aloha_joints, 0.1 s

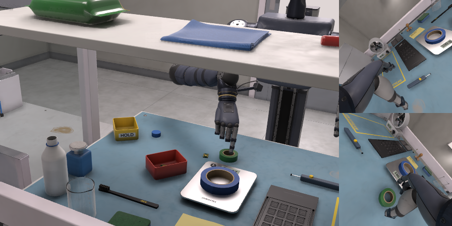R joints 63 29 -63 98 46 -75 36, 593 -59 58, 0 0 -100, 91 41 0, 55, tips 15 -1 125, 15 94 126, 6 44 74, -10 40 66, -22 39 59. L joints 61 42 -33 105 48 -100 35, 586 260 193, 0 0 -100, -100 0 0, 96, tips 15 12 123, 21 -106 124, 4 -106 125, -13 -107 122, -28 -104 102. Torso joints 665. Camera 1712 274 656, -82 -41 -40, -46 89 3
[1.062, 0.734, -0.575, 1.830, 0.842, -1.752, 0.607, 1.00, 0.015, 0.012, 0.123, 0.021, -0.106, 0.124, 0.004, -0.106, 0.125, -0.013, -0.107, 0.122, -0.028, -0.104, 0.102, 1.097, 0.500, -1.095, 1.710, 0.800, -1.316, 0.635, 0.57, 0.015, -0.001, 0.125, 0.015, 0.094, 0.126, 0.006, 0.044, 0.074, -0.010, 0.040, 0.066, -0.022, 0.039, 0.059, 0.665]

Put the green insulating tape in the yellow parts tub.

[1.062, 0.733, -0.575, 1.829, 0.842, -1.752, 0.608, 1.00, 0.015, 0.012, 0.123, 0.021, -0.106, 0.124, 0.004, -0.106, 0.125, -0.013, -0.107, 0.122, -0.028, -0.104, 0.102, 1.063, 0.497, -1.108, 1.696, 0.769, -1.281, 0.635, 0.53, 0.015, 0.001, 0.125, 0.015, 0.092, 0.126, 0.006, 0.044, 0.075, -0.010, 0.040, 0.066, -0.021, 0.039, 0.059, 0.665]
